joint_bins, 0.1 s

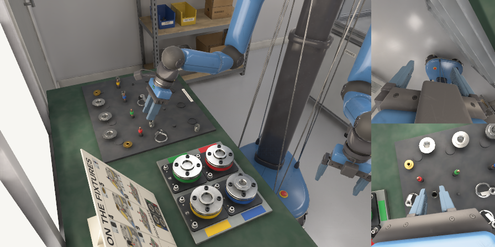R joints 19 8 107 -7 -91 -164, 524 -399 71, 34 -25 -91, -59 -81 0, 32. L joints 4 9 105 0 -114 -4, 477 240 46, 0 0 -100, 0 -100 0, 94. Torso joints 725. Base. Camera 1133 81 704, -66 -36 -66, -49 87 2

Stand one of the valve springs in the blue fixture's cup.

128 127 124 128 133 129 87 128 128 128 128 128 128 255 128 128 128 128
